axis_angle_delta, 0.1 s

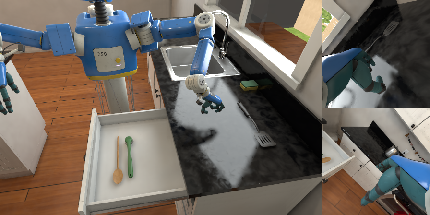R 490 -367 1218, 0 0 -100, 100 0 0, 96, tips 15 -12 123, 21 106 124, 4 106 125. L 514 460 969, -1 0 -100, -11 -99 0, 24, tips 17 -20 106, 16 -74 108, 6 -43 75. Base. Camera 1181 10 1681, -72 20 -66, 26 96 0

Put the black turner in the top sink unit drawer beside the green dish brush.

right position: 0.0 0.0 -0.1
left position: 0.5 5.9 -0.1; rotation: 0.76 -0.65 0.07 0.3; gripper: 2.5; thumb: 0.0 0.1 0.1; index: 0.0 -0.1 0.0; middle: 0.0 0.0 0.0
base: 0.0 0.0 0.0
